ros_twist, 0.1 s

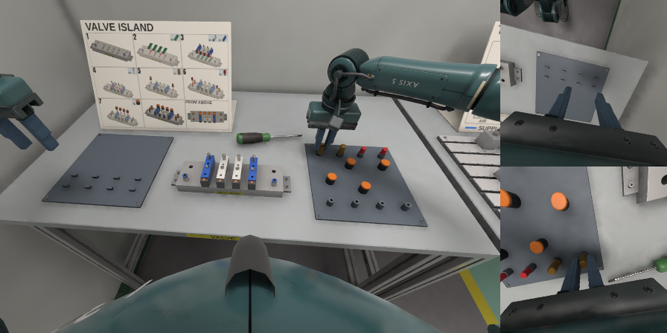R 540 -197 33, 0 0 -100, 7 100 0, 14. L 415 409 155, 1 0 -100, 7 100 0, 45. Base. Head 0 48. Camera 108 0 428, 67 0 -74, 0 -100 0

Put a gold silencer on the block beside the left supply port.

right_twist: {linear: {x: -0.010, y: 0.000, z: 0.106}, angular: {x: 0.00, y: 0.00, z: 0.00}}
right_gripper: {position: 0.008}
left_twist: {linear: {x: 0.000, y: 0.000, z: 0.000}, angular: {x: 0.00, y: 0.00, z: 0.00}}
left_gripper: {position: 0.045}
cmd_vel: {linear: {x: 0.000, y: 0.000}, angular: {z: 0.00}}
head: {pan: 0.00, tilt: 0.00}
